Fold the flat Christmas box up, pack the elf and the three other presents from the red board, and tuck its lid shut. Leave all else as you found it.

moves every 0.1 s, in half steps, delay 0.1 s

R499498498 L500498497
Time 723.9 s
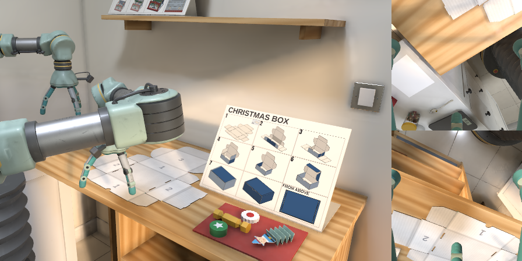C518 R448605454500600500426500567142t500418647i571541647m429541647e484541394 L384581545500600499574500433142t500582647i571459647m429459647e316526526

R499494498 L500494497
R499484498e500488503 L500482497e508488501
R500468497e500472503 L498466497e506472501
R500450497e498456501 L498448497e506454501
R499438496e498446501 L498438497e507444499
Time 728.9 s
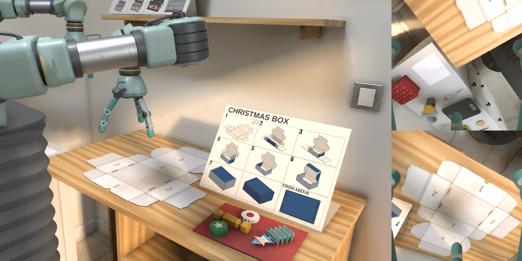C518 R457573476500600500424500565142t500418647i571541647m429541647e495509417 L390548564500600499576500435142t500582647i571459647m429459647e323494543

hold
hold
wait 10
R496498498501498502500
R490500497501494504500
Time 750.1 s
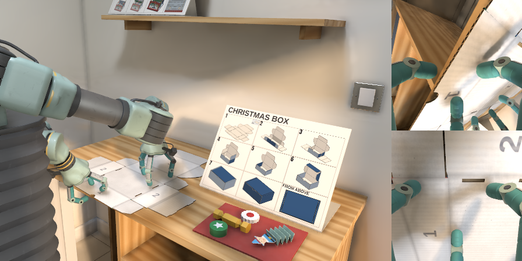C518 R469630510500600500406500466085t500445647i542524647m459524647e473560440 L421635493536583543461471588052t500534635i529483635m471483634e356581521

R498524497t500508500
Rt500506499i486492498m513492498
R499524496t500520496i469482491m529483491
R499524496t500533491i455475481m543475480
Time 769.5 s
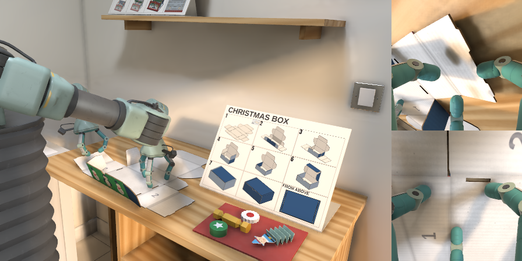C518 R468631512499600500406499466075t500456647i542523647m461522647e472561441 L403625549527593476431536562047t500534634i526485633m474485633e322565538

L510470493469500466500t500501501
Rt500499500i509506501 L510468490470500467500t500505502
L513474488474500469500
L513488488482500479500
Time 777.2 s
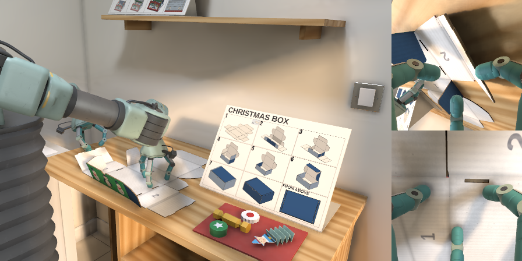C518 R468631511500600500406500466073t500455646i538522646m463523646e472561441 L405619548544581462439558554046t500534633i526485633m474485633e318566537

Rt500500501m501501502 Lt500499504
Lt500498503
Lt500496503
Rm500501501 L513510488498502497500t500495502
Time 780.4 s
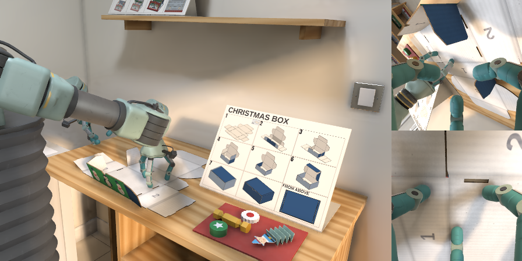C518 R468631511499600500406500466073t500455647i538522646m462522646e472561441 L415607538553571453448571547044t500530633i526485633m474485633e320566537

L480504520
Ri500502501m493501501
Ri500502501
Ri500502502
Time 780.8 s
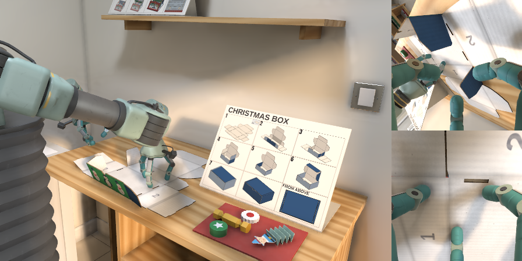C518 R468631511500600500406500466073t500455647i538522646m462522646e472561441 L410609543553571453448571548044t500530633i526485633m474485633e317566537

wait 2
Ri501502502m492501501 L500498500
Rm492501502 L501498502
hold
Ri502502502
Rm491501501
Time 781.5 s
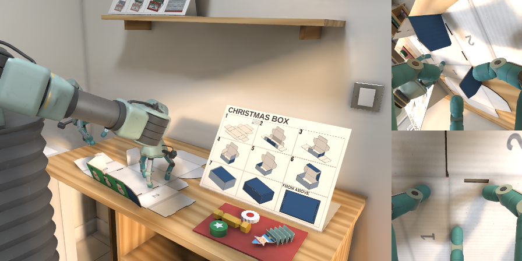C518 R468631511499600500406499466073t500455647i538522646m462522646e472561441 L409609544553571453448571548044t500530633i526485633m474485633e317566537

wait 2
L482518516509500508500
Ri503502502m491501501 L463536530516500518500
L451556542522500526500
Ri503503502 L454566539524500529500
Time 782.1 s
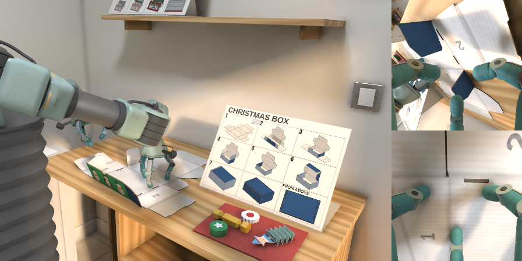C518 R468631511500600500406500466073t500455647i538522646m461522646e472561441 L406613547549576457444565551044t500530633i526485633m474485633e317565537

Rm491502502 L472578523526500528500
L492582506525498526500
Ri504503502 L502568496517498520500
Rt500499500 L506544495
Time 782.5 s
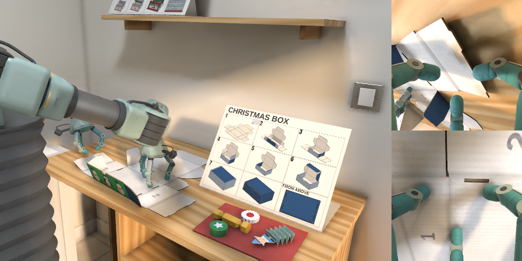C518 R468631511499600500406499466074t500455647i538522646m461522647e472561441 L401627551536588469434547559044t500530633i526485633m474485633e318566537

L510520493
L518508484500500500500
L523500478499500498500
Ri504503502m490502501 L526498475498502497500
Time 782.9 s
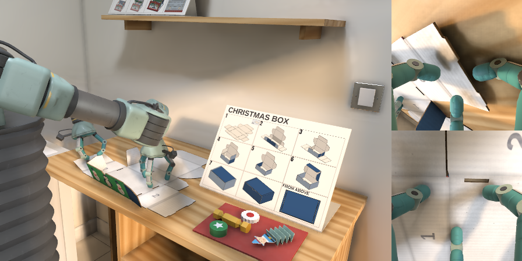C518 R468631511499600500406499466074t500455646i538522646m461522647e472561441 L403631549533590472433544560044t500530633i526485633m474485633e321568536

L523494480495500494500
Rt500500501i505503502 L516488485491500492500t500501500
L512484489489500488500t500501499
Ri505503502 L510480490488500487500
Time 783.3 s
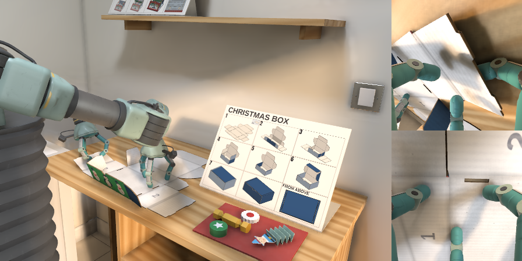C518 R469631511499600500406499466074t500455647i538522647m461522647e472561441 L406630547536588469434548558044t500530633i526485633m474485633e322569535

Ri505503502m491502501 L510478493485500484500
L510474493483500480500t500499500
L511470492482500479500
Rt500499500 L510472490482500479500
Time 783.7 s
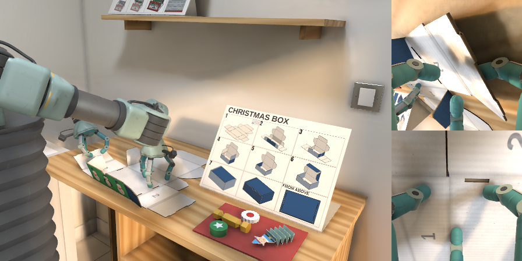C518 R469631511500600500406500466074t500455647i538523647m460523647e472561441 L407626545544581461440559554044t500531632i526485633m474485633e321570535

L508480491t500499500
Rm492502501 L504490495494500492500
Ri506503502
hold
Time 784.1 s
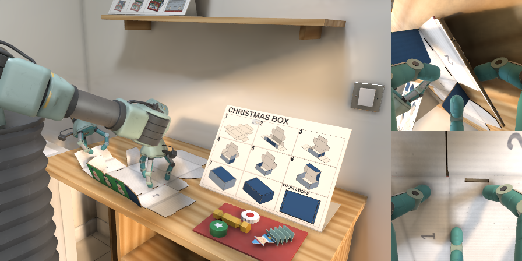C518 R469631511499600500406500466074t500455647i539522647m460523647e472561441 L408623544551574456445567549044t500531633i526485633m474485633e319571534

Lt500499500
L503494498
L511472492496500498500t500498500
Rt500499500 L520446483494500495500
Rm493502501 L531428474495500494500
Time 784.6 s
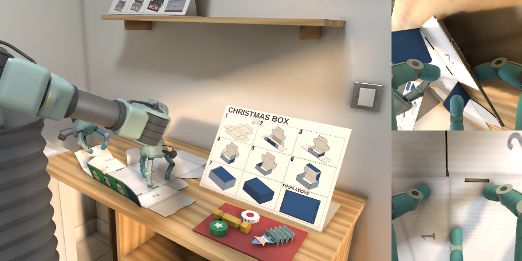C518 R468631511499600500406500466074t500455647i539522647m460523647e472561441 L409622544551574456445568549044t500530633i526485633m474485633e319571534

L538426467496500495500
L546430461
L552436456
Ri506504501 L557446450
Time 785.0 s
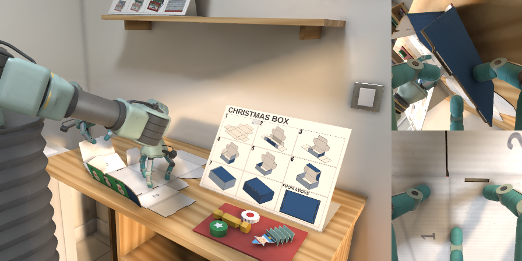C518 R468631511499600500406499466074t500455647i539522647m460522647e472561441 L414610539553571454447570547044t500530633i526485633m474485633e320567536

L561454444
L563466440
L567476440t500500499
Ri506504502 L569488438
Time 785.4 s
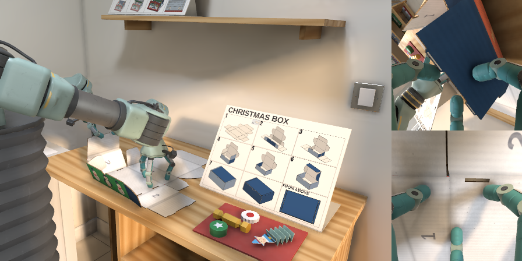C518 R468631511499600500406500466075t500455647i539523646m461523647e472561441 L426601529553571454447571547043t500530633i526485633m474485633e328566538

L566498441
L546500458
L518500481
Rt500500499 L476496521
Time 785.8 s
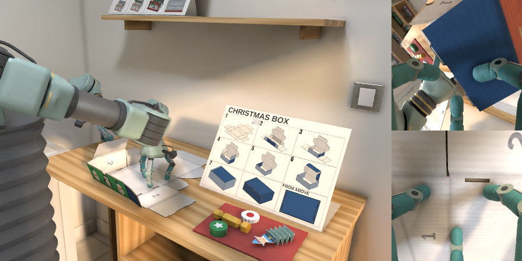C518 R469631511499600500406499466075t500455647i539523646m461523647e472561441 L435600520553571454447570547044t500530632i526485633m474485633e336567536

Rt500499500m493501501 L440496553t500500501
Rt500499500 L416506575
Rt500500501 L410520580
Rm494502501 L415540576
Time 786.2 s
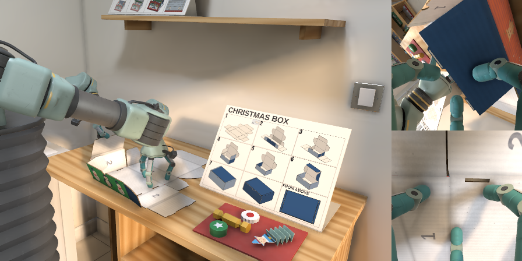C518 R468631511499600500406499466075t500455646i539523646m461523646e472561441 L428600527553571454447570547044t500530632i526485633m474485633e329565538

L423552570t500501500
L434544559
L448526547
L469508528
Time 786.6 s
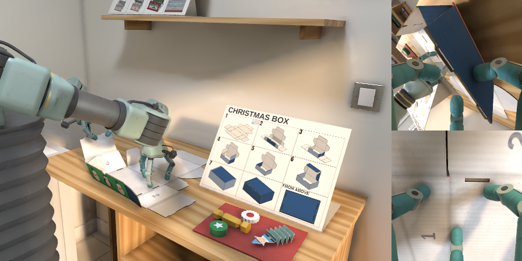C518 R468631511500600500406500466075t500455647i539523646m461523646e472561441 L413608541553571454447571547044t500531633i526485633m474485633e318566537

hold
Rm494501501
hold
hold
L504446495
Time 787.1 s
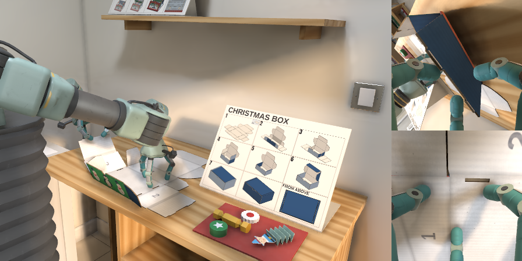C518 R468631511500600500406500466075t500455647i539523646m461523646e472561441 L410609543553571454447571547044t500531633i526485633m474485633e317566537

R498518491 L510400490504504502500t500502502i505497504m495497504
R505478486501504502500 L530390473518522507500t500505504
R510432477501510504500t500499500i508504502m493502501 L550424453534544512500t500503503
R514394459504528512500 L566460435546560515500t500506507i508495510m492495510
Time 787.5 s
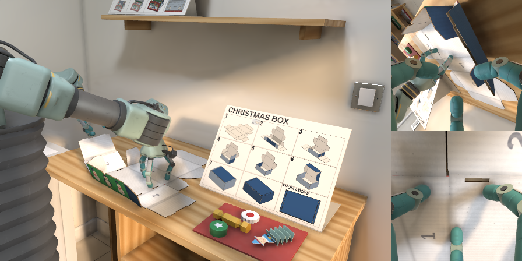C518 R468631511499600500406499466076t500455647i540523647m459522647e473561441 L411597542551573454448569551051t500533635i529483636m470483636e317559540

R509380438504544519500t500494500i503501499m498503500e577436430 L573478428550566517500t500503505i503498503m497498503
R496404408506558525500i499500498m500502499 L574490425553566518500t500509508i508496507m492496507
R485430386506562528500t500492500i501501499m498503499 L574498425553566518500t500504503i501500501m500500501
R477452372506564531500t500493499i503502499m496503499 L572510426553566518500t500508504i507496504m493496504
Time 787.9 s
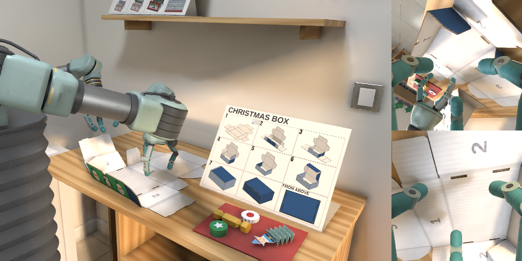C518 R470614502491600504401492487088t500450647i546526647m454526647e485552430 L422593532528588462468546583065t500539643i536479643m464479643e337552543

R473460368506562531500t500496500m497502500 L570524430553566518500t500501501i499500501m500500501
R472466366506562531500t500493500i507504500m493504500 L563544438553566518500t500509502i506496502m493496502
R471468364506562531500t500497500i503502500m497502500 L553554448550564517500t500515501i512493501m488493501e615516444
R471468364506564531500t500490500i509505500m492505500 L534542465536544511500t500521501i518490501m482490501e576522455
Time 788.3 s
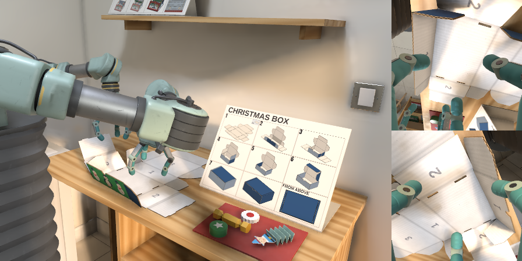C518 R465606478476596516408473527102t500441647i551529647m449530647e497549397 L435599520505599489506511599081t500549647i542476646m458476646e365549536

R470470373506560531500 L514522482519522506500t500515500i514492500e540516473
R476478411504542522500i505503500m495503500 Le511506492
R482486453
hold
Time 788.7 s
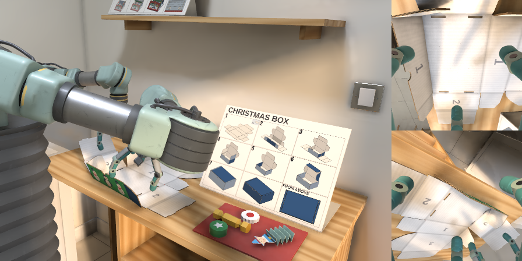C518 R461602460469591527424459551117t500433647i558533647m443533647e497547376 L439603517500600501520499598116t500567647i557467647m443467647e370550533

hold
hold
hold
hold
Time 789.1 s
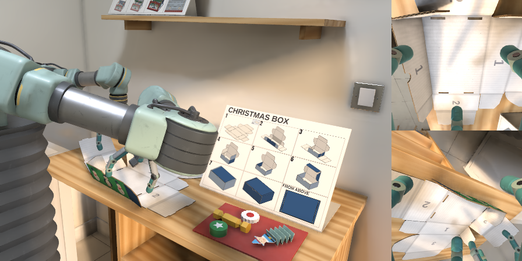C518 R461602459468591528426458553118t500433647i558533647m442534647e497547374 L438603517500600500520500598118t500567647i558466647m442467647e370550533

L495496496
R497498500 L492496496
hold
hold
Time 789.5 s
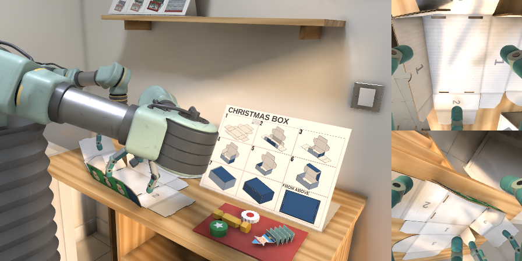C518 R461602458468591528426458553118t500433647i558533647m442534647e497547374 L438603516500600500520499598118t500567647i558466647m442467647e370550533

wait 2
Lt500501500m499499500
Lt500505500i504498500m496497500
Lt500510500i509495500m492495500
Lt500510501i511494500m489494500
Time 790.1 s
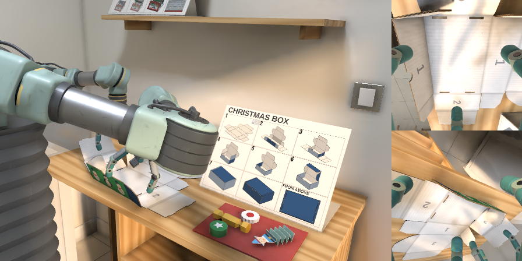C518 R461602458468591528426458553118t500433647i558533647m442534647e497547374 L438603516500600500520500598121t500569647i559466647m441466647e370550533

Lt500509500i509495500m491495500
hold
Li501499500m499499500
hold
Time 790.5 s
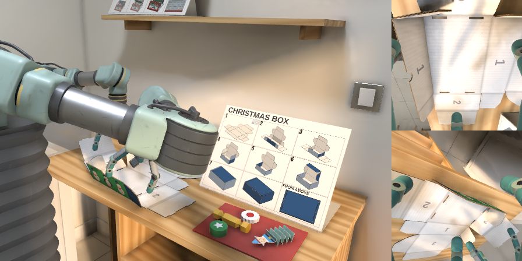C518 R461602458468591528426458553118t500433647i558533647m442534647e497547374 L438603516500600500520500598142t500581647i571459647m429459647e370550533

hold
Rt500499500i501501500m499500500
Rt500495500i504502500m496502500
Rt500490500i509505500m491505500
Rt500491501i511506500m489506500
Rt500492500i509505500m491505500
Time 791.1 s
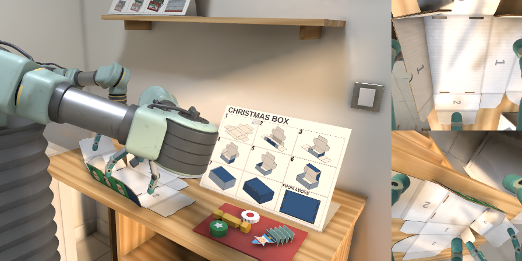C518 R461602458468591528426458553129t500427647i562536647m438536647e497547374 L438603516500600500520500598142t500582647i571459647m429459647e370550533

Rt500495500
Rt500497499m499501500
hold
hold
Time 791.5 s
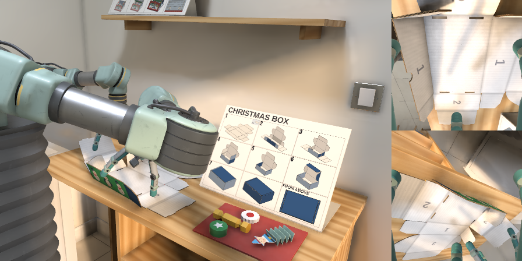C518 R461602458468591528426458553142t500419647i572541647m429541647e497547374 L438603516500600500520500598142t500582647i571459647m429459647e370550533

R492506499505502504500t500506500i495497500m504498500 L496512501t500492500i493504500m507504500
R485516496510502507500t500510500i492495500m508495500 L496526501t500488500i490506500m510506500
R479524496514502509500t500512500i491495499m509494499 L497538500t500490499i491505499m509505499
R478524497514502509500t500509500i491495499m509495499 L499542498t500492499i491505499m508505499
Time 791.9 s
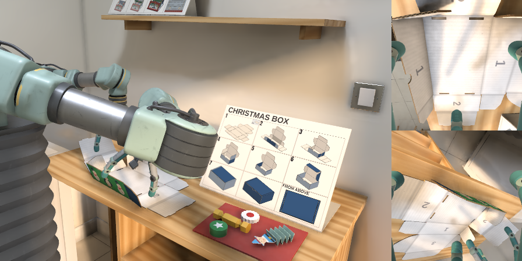C518 R460603458467589530427455552136t500425647i566538647m434538647e497548372 L438605517500600500520499598132t500574647i564463647m436463648e369552533

R478522497516502511500t500507500i491495500m509495500 L499550498t500494500i491506500m509505500
R478524497517502510500t500505500i490494500m510494500 L496562498t500495500i490506500m510506500
R472536503524502515500t500505500i490494500m511494500 L496570498t500494500i496503500m508505500
R464548509530502520500t500506500i491495500m509495500 L496572498t500493500i496502500m503502500
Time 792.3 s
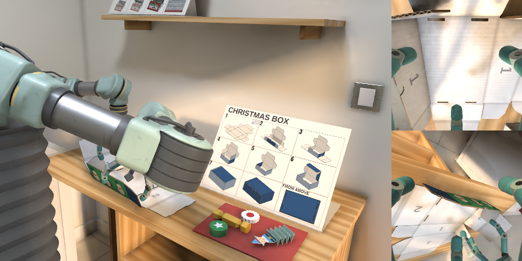C518 R457607458462584538431446549111t500436647i555531647m446531647e494552367 L438613517500600500520500598108t500565647i553470647m447469647e369558530

R461560524536502525500t500507500i496498500m504498500 L497572500t500492500i497502500m502501500
R464560532539504526500t500508500i497498500m502499500 L496568501t500496501i488507500m511506500
R474544529530504517500t500499500i495497500m505497500 L496556501t500501500i498501500m502501500
Rt500511500i479488497m521488497 L496540501t500499500i496502500m504503500
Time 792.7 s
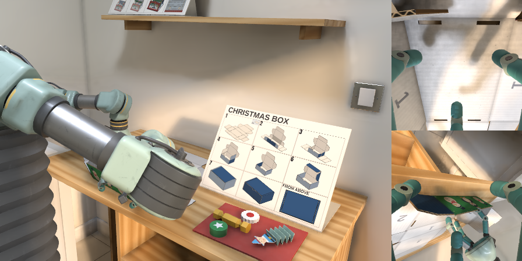C518 R450616462452569553440429537094t500444647i547527647m453527647e489561362 L438626516500600500520500598093t500556647i547473647m453473647e368566526

Rt500503500i500501500m500499500 L497530500i504497500m496498500
Ri506503500m494503500 L497524500
L494524499i503498500m495498500
Ri504502500 L494524499i504498500m494498500
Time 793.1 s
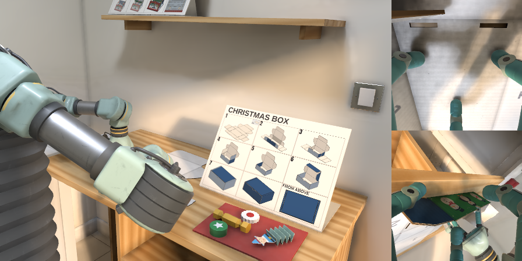C518 R449619464450563559443425532082t500448647i541524647m459523646e487565361 L438631517501600500520500598090t500556647i546474646m457474646e368569525

Li504498501m493498500
Lm492498501
Li505498502m491498501
Lm490498501
Lt500500499m489498501
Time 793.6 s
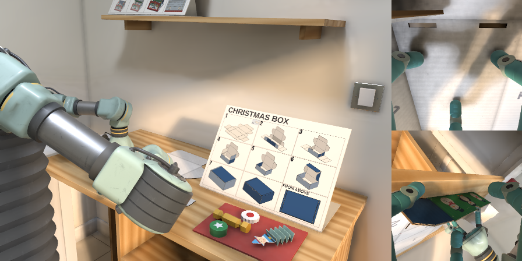C518 R449619464450563559443425533088t500447647i545526647m455526646e487565362 L438631517501600500520500598090t500555647i546473646m456473646e368569524

R500498503 Li506498502m488498501
R498498504 Lt500501500
Li506497502m488498501
Li507497502m487497501
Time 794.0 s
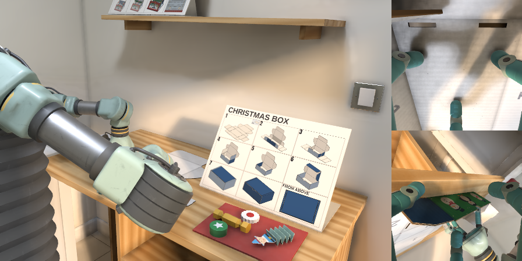C518 R449619464450563559443425533088t500447647i545526647m455526646e487565362 L438631517500600499520501598092t500555646i546473646m454473646e369569524

hold
Lm488497501
Li508497501
R502504509
R510512523 Lt500499500i508497501
R521512534
